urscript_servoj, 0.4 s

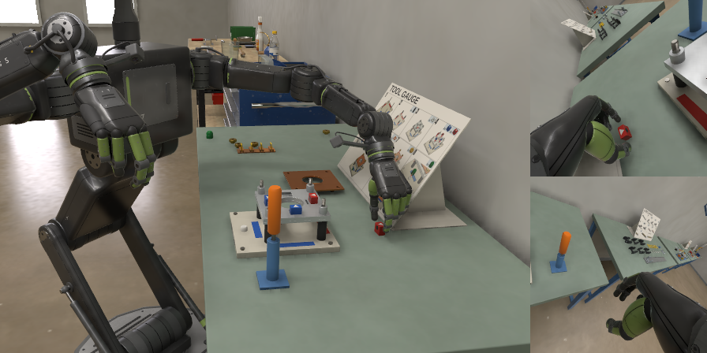R joints 94 76 -64 121 78 -90 47, 430 -331 245, 0 0 -100, 100 -8 0, 41, tips 15 19 124, 24 75 125, 6 75 126, -10 40 66, -21 39 60. L joints 85 32 -96 60 99 -45 -15, 656 169 32, 0 0 -100, -77 64 0, 26, tips 15 -18 125, 15 -75 126, 6 -43 74, -10 -40 66, -22 -39 59. Torso joints 392. Base. Camera 1002 -747 517, -55 75 -37, 80 60 2
servoj([1.6336, 1.3238, -1.1172, 2.1116, 1.3567, -1.5793, 0.8242]) # right
rq_move(147) # right
set_thumb([0.015, 0.019, 0.124]) # right
set_index([0.024, 0.075, 0.125]) # right
set_middle([0.006, 0.075, 0.126]) # right
set_ring([-0.010, 0.040, 0.066]) # right
set_little([-0.021, 0.039, 0.060]) # right
servoj([1.4856, 0.5536, -1.6678, 1.0539, 1.7310, -0.7787, -0.2602]) # left
rq_move(186) # left
set_thumb([0.015, -0.018, 0.125]) # left
set_index([0.015, -0.075, 0.126]) # left
set_middle([0.006, -0.043, 0.074]) # left
set_ring([-0.010, -0.040, 0.066]) # left
set_little([-0.022, -0.039, 0.059]) # left
set_torso([0.392])
set_base([0.000, 0.000, 0.0000])

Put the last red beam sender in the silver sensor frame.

rq_move(146) # right
servoj([1.4769, 0.5520, -1.6663, 1.0488, 1.7294, -0.7730, -0.2642]) # left
rq_move(190) # left
set_thumb([0.015, -0.022, 0.125]) # left
set_index([0.015, -0.072, 0.126]) # left
set_middle([0.006, -0.043, 0.075]) # left
set_ring([-0.010, -0.040, 0.065]) # left
set_little([-0.021, -0.039, 0.059]) # left
set_base([0.000, 0.000, -0.0001])
